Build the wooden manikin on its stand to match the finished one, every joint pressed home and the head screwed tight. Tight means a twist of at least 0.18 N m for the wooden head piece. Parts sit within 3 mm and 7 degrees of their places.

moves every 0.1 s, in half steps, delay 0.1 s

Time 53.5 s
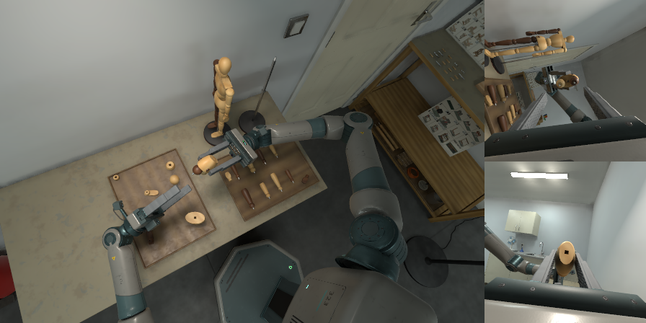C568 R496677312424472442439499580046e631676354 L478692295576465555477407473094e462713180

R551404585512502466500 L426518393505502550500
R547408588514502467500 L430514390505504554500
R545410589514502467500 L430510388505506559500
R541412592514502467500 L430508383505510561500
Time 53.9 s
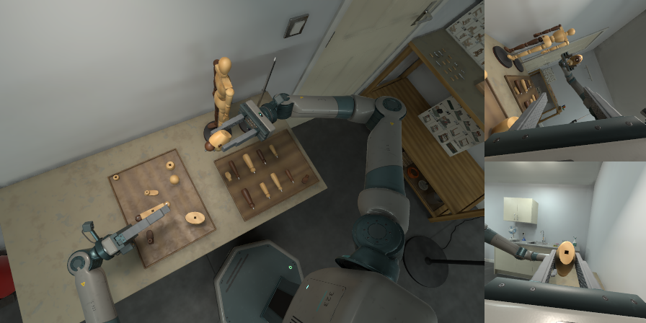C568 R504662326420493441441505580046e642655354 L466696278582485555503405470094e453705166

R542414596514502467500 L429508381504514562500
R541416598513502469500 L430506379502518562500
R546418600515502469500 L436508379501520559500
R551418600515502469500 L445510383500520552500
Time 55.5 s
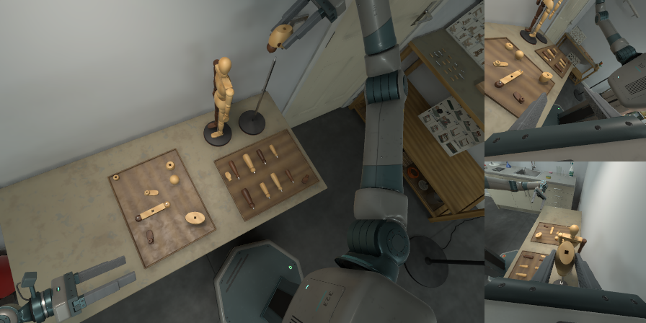C568 R545631394437568462449501586046e625632359 L446700239583539540553424463094e441684144

R504522500
R500510496503500499500
hold
hold
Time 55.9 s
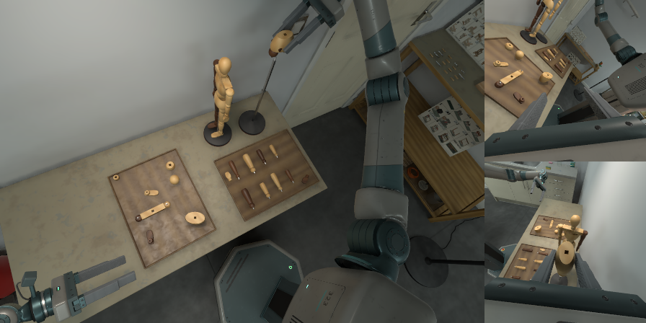C568 R547637396439570463448500586046e627633359 L446701239583539540553424463094e441684144

R502496496
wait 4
R500496496
hold
hold
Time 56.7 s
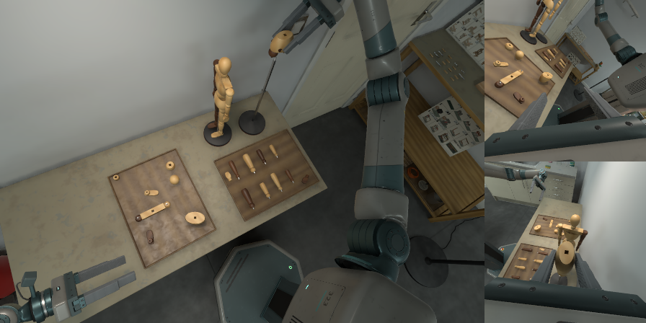C568 R547637396439571464449500586046e627633359 L446700239583539540553424463094e441684144

R500498496
R497502497
R495510496500502500500
R494518498
R494526498
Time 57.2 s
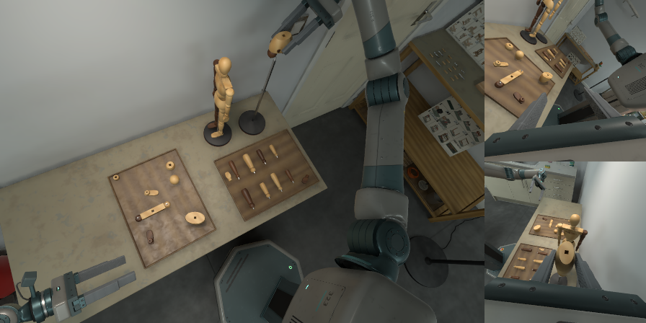C568 R546638396439571464449500586046e627634359 L446700239583539540553424463094e441684144

R494534498499502502500
R496536498
R499534497
R502528496
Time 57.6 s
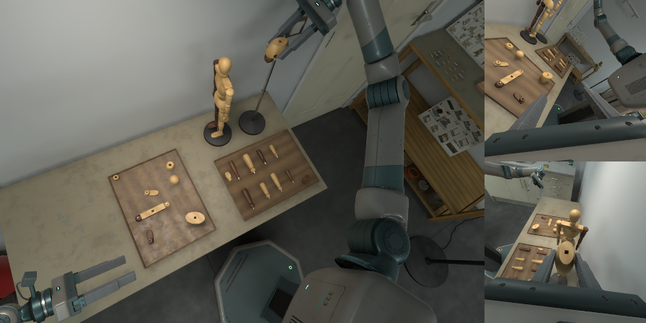C568 R545644396438570464450500587046e630636359 L446700239583539540553424463094e441684144

R502520496
R500510496
hold
hold
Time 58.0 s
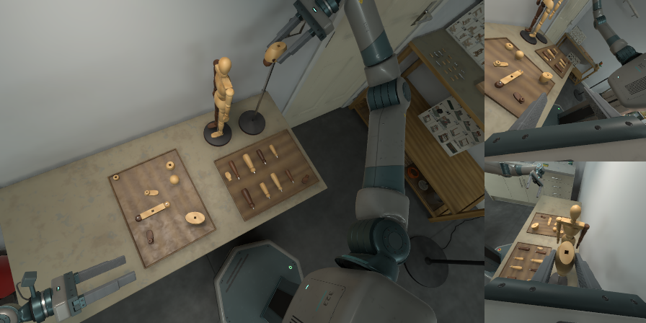C568 R545648396438570464450500587046e632638358 L446700239583539540553424463094e441684144

hold
R502498496
R503502497503500499500
R504506495
R504510495
R504516495
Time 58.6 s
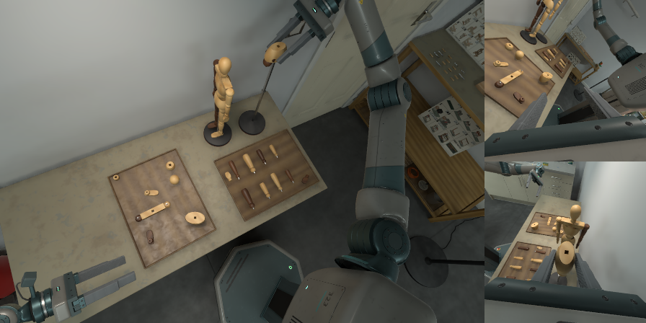C568 R545648396438570465450499587046e632638358 L445700239583539540553424463094e441684144

R502498496
hold
R503496499501500498500
hold
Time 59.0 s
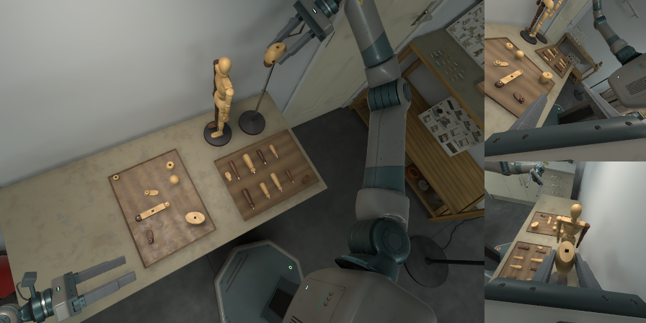C568 R545648396439571465450499587046e632638358 L446701239583539540553424463094e441684144

hold
hold
R502498496498500504500
R502500494496500509500
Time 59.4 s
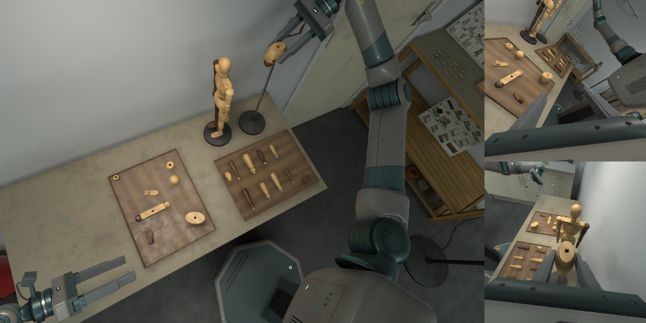C568 R545648396438571465450499587046e632638358 L446700239583539540553424463094e441684144

R502502494493502512500
R502504494493502512500
R502504494495500511500
R500506496497500507500
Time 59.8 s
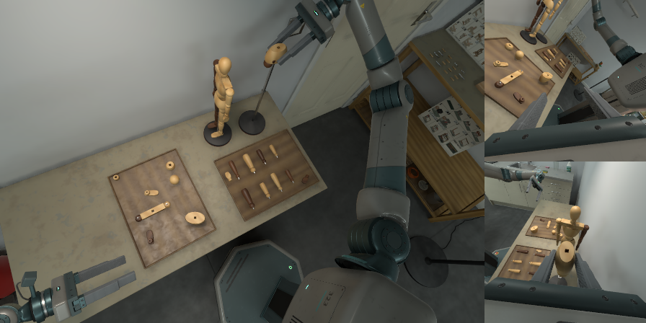C568 R546649396434565463451499587046e635640357 L446700239583539540553424463094e441684144

R500508496
R500510496
R502510496
R502510496
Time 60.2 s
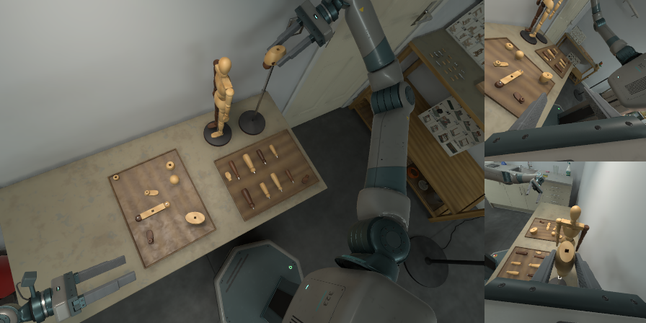C568 R546651396432563463451499587046e637641357 L446700239583539540553424463094e441684144

R502510496
R502512496
R502498496500500500500
hold
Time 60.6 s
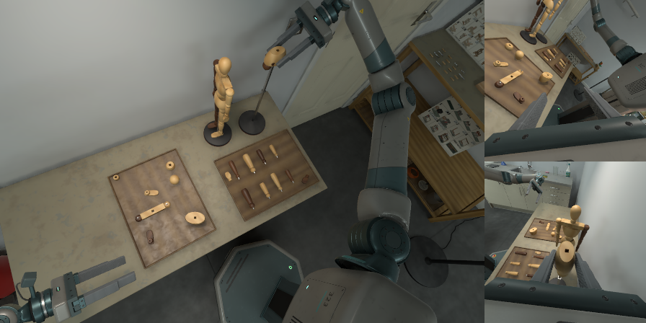C568 R546651396432563463451498587046e638641357 L446700239583539540553424463094e441683144

hold
hold
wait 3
R499498497500500496500
R498498499498500490500
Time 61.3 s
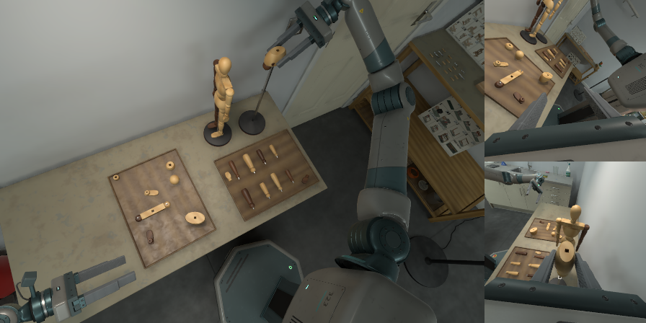C568 R546651396432563462451499587046e637641357 L446700239583539540553424463094e441684144

R496498498497500488500
R497500497498500488500
R500500496
R502498494
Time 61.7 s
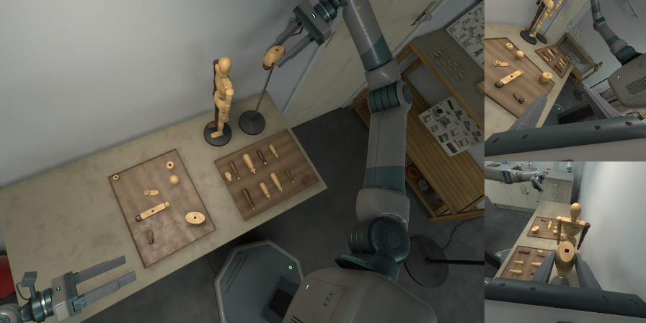C568 R546651396436566461451503587046e634640358 L446700239583539540553424463094e441684144

R504498495
R507498494
R509498495
R509498495
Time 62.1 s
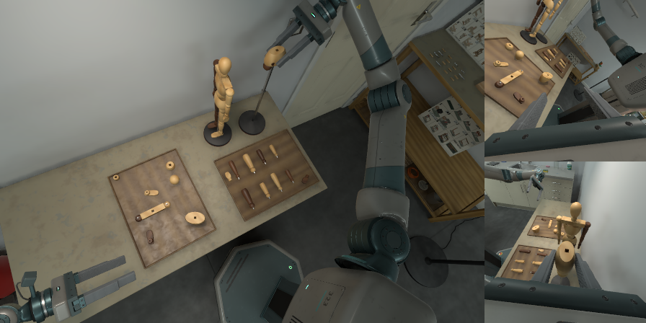C568 R546651396436567462451503587046e634640358 L445701239583539540553424463094e441684144

R507498494499500502500
R507496494502500505500
R504496495503500508500
R503496497504500510500
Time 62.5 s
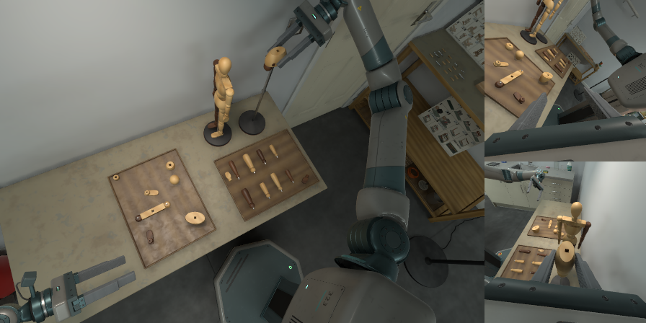C568 R546652396435566462451502587046e635641357 L445701239583539540553424463094e441684144

R502496496
R499498497
R497498497501500503500
hold
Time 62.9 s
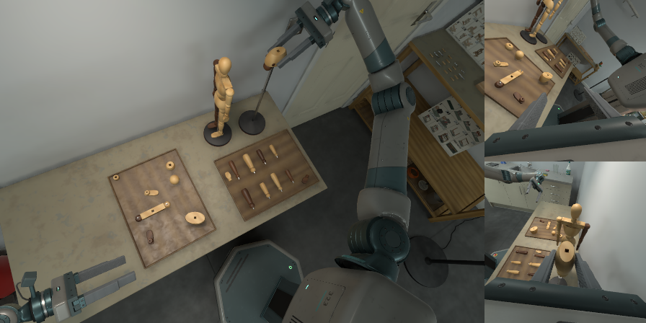C568 R546652396433564463451499587046e638641357 L446700239583539540553424463094e441684144

hold
hold
R502500496
R502506496
R502520496
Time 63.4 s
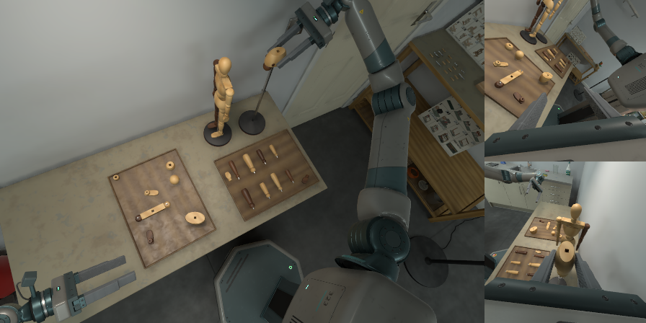C568 R546652396432564463451498587046e638641356 L446700239583539540553424463094e441684144

R501536498
R502552496
R500564496
R500572496
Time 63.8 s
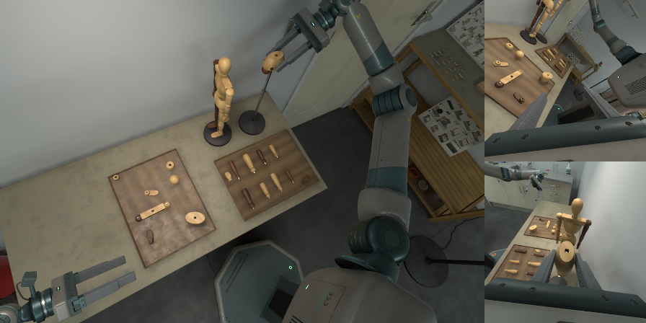C568 R546658396432563463451498587046e640643356 L446700239583539540553424463094e441684144

R500574496
R502574496
R501574498
R501574498
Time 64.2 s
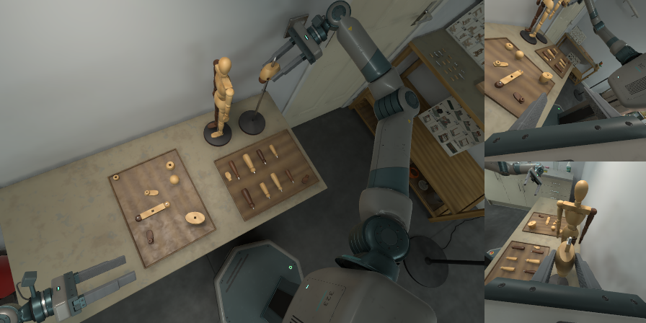C568 R546670396432563463451498587046e643645355 L446700239583539540553424463094e441684144

R503574497
R502568496
R502560496
R500546496
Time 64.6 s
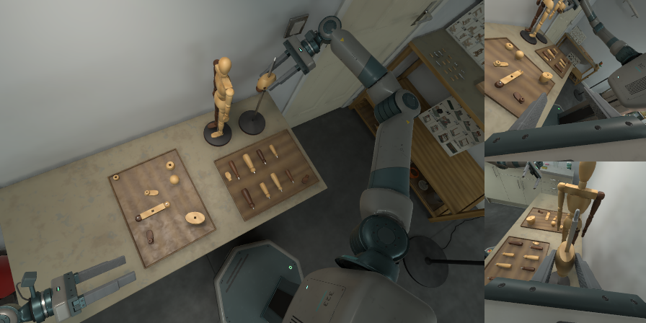C568 R546683396432563463451498587046e645647354 L446700239583539540553424463094e441684144

R502534496
R501520498
R502510496
R502504496
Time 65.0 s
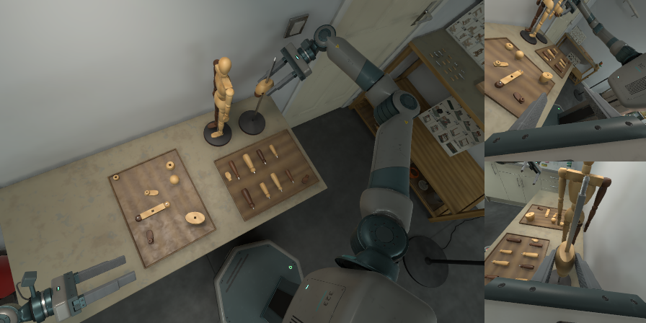C568 R546690396432563463451498587046e645648354 L446700239583539540553424463094e441684144

hold
hold
R502500496500498500515
hold
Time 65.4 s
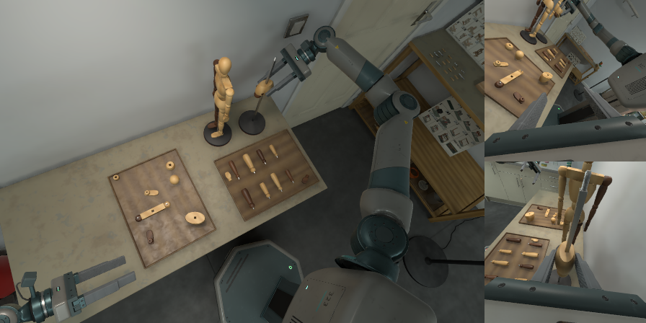C568 R546691396432563463451498587047e645648354 L446700239583539540553424463094e441684144

hold
R499496497
hold
hold
hold
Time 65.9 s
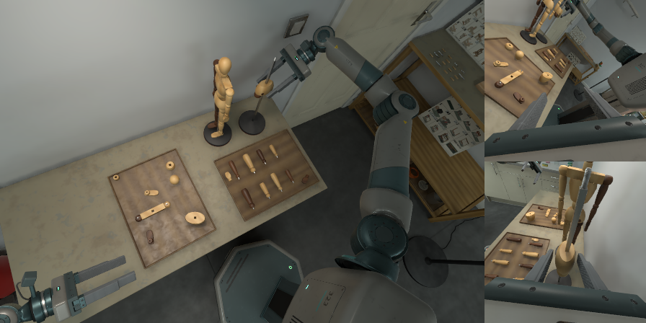C568 R546691396432563462450498587061e645649354 L446700239583539540553424463094e441684144

R508490501
R517480505
R537462511499502497500
R550446515497504497500
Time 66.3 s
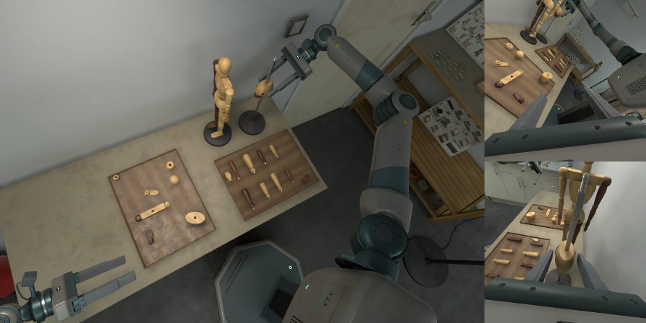C568 R547690397432563462450498587061e645648354 L446701239583539540553424463094e441684144

R562430507489508489500
R565422491481514479500
R550422460473524467500
R525432430469532456500
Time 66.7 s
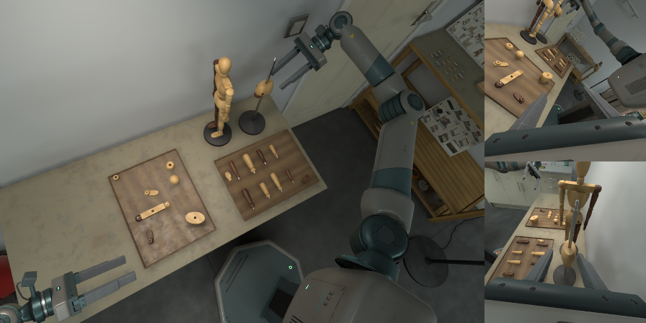C568 R557678398435566462456508589061e647646353 L446700239583539540553424463094e441684144

R491454409472538453500
R461480398478540456500
R436508399486538461500
R425526401493536466500
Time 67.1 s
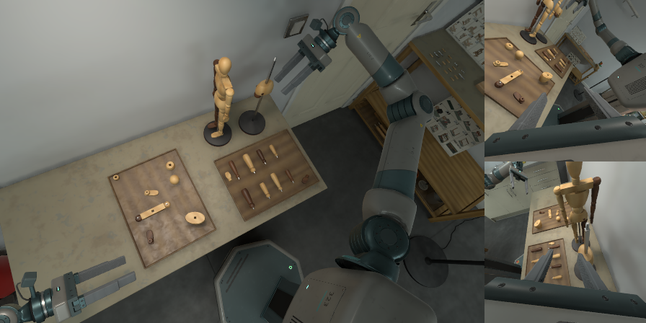C568 R556672383446576464481531593061e652643351 L446700239583539540553424463094e441684144

R417540404498532473500
R414546405500530478500
R410552410505528483500
R409558413506528485500e449510522 Le501500503
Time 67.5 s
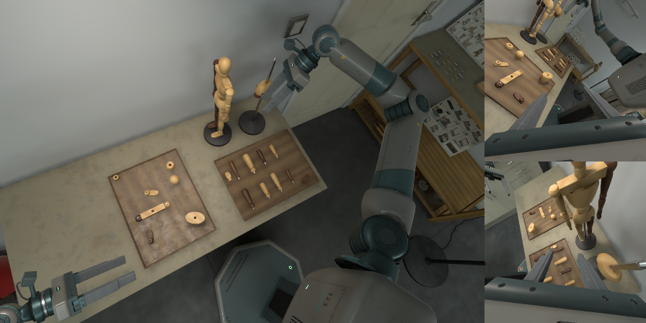C568 R542679368453584474505532595061e650644352 L446701239583539540553424463094e441684144

R406562419507526488500e439512526
R406562425509526489500
R402564428510526491500
R400564429512526492500
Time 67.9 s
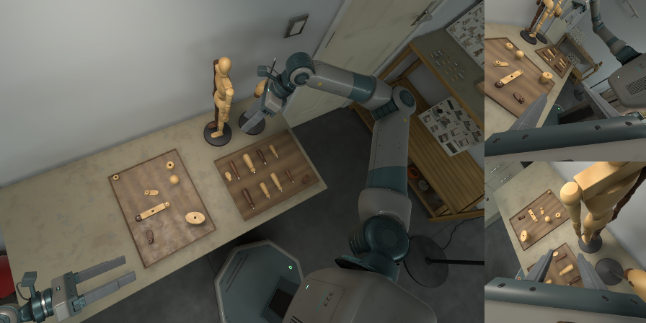C568 R526690355457589485522526594061e640646356 L446700239583539540553424463094e441684144

R399568431513526495500
R397570435513524495500
R395572440514524497500
R393576446514524497500e356540511
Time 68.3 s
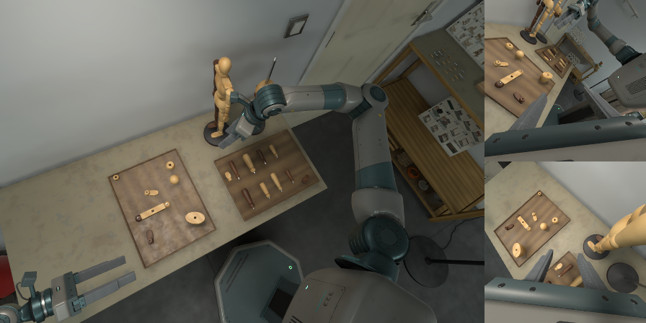C568 R509702343460591498537518591061e622651360 L446701239583539540553424463094e441684144

R390576451516524498500
R391576454515524500500
R392574456515524500500
R395574462515524500500
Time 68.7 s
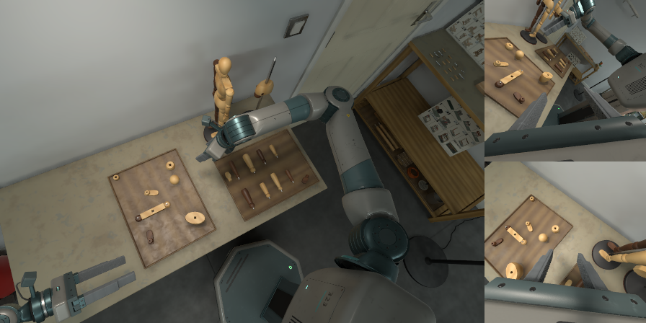C568 R490715335462592511549510587061e598658361 L445701239583539540553424463094e441684144

R392576467516524503500
R392578473516522503500
R400578484516518503500e383552453
R415574494512516503500e404542455
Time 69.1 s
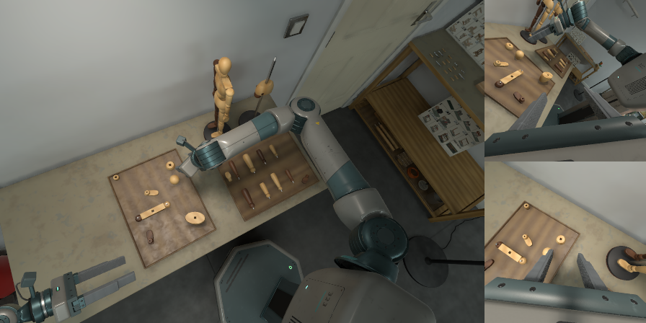C568 R472728329463590524560503580061e574667355 L445701239583539540553424463094e441684144

R442562504508510501500
R466546509506506502500
R485524509
R498510506
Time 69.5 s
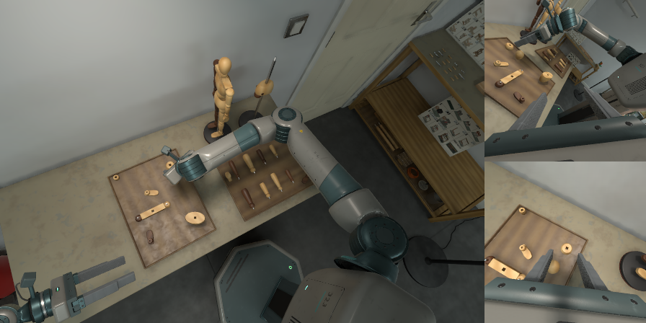C568 R462739330464588530565500576061e562673349 L445701239583539540553424463094e441683144

R501502503
hold
hold
hold
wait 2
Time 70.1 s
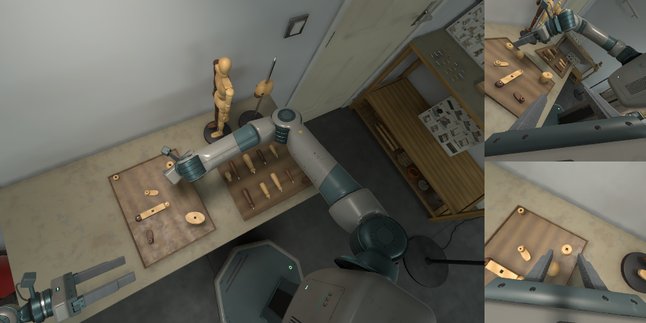C568 R461739330464588531565500576061e562674348 L445701239583539540553424463094e441683144

R506498502
R506500502
R506500502
hold
hold
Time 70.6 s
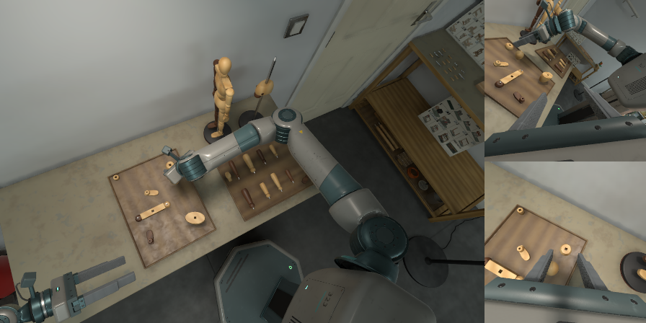C568 R462740331464588531565500576061e562674348 L445701239583539540553424463094e441683144

hold
R499506502500500500497
R498516506500498500500
R493530512
R488542517498496499500
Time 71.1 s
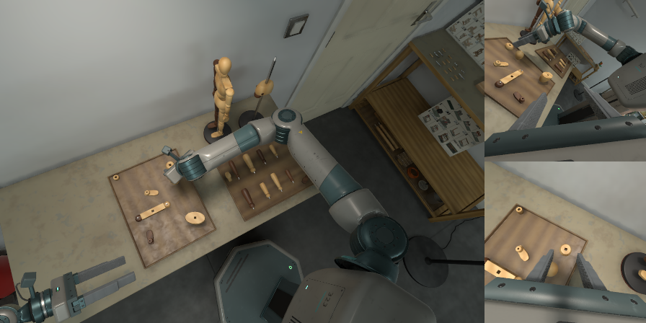C568 R461742331464588530565500576058e562675348 L445701239583539540553424463094e441683144

R486550518
R484552517
R485548515
R486538513
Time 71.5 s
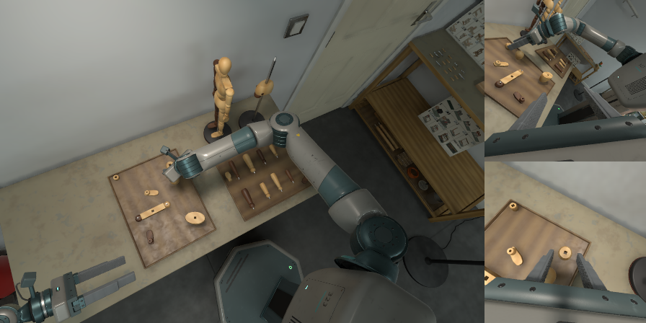C568 R459750334464589529563500577058e562678347 L445701239583539540553424463094e441683144

R490526509
R494516504
hold
hold
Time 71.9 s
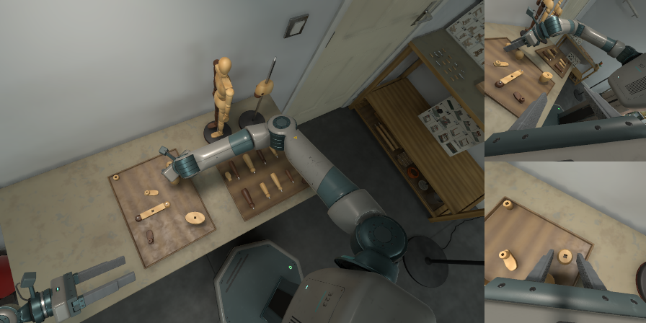C568 R457755336464589529563500577058e560681345 L445701239583539540553424463094e441683144

hold
R502498501500500500460
R502498501500500500460
R502498501500500500460
R503498499502500501490
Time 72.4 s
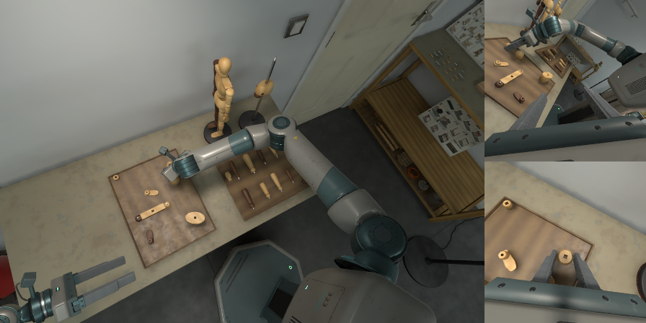C568 R456755336464589529563500577038e560681345 L445701239583539540553424463094e441683144

R503496499502500501490
R503498499500500500490
hold
hold
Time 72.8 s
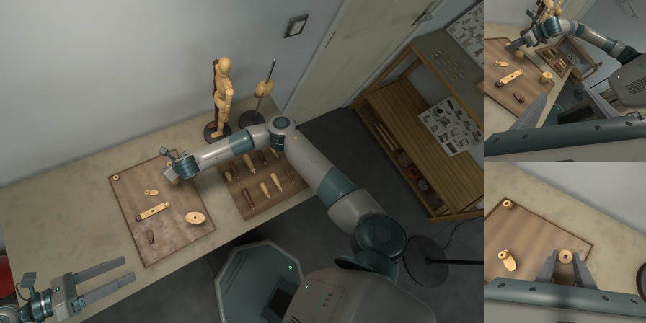C568 R456755336464588530563500577037e560681345 L445701239583539540553424463094e441683144

hold
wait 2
R502488501
R500474500
R500450500
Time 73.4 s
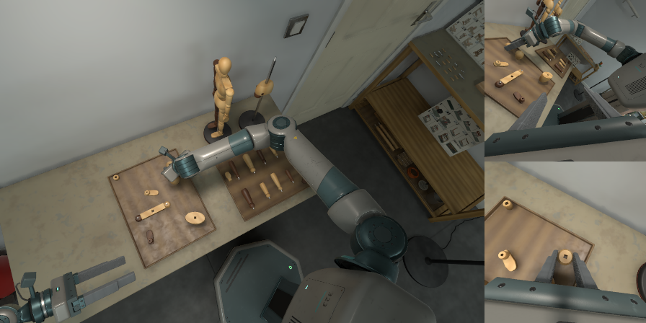C568 R456755336464589529563500577037e560681345 L445701239583539540553424463094e441683144

R503428499e495460513
R508400501
R513380505501500503500
R524366510500502504500
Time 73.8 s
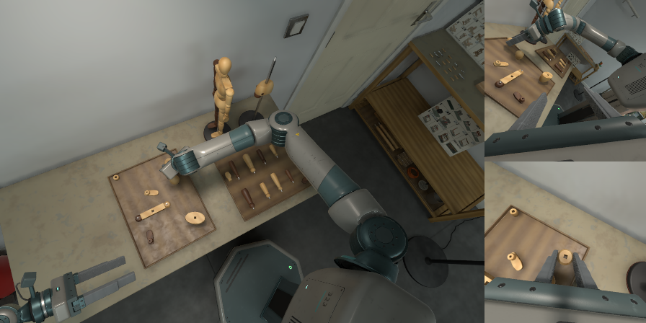C568 R456744336464588529563500577037e560675347 L445701239583539540553424463094e441684144

R533362514499502506500
R543360516499504506500
R549362519499504508500e546432530
R554364521
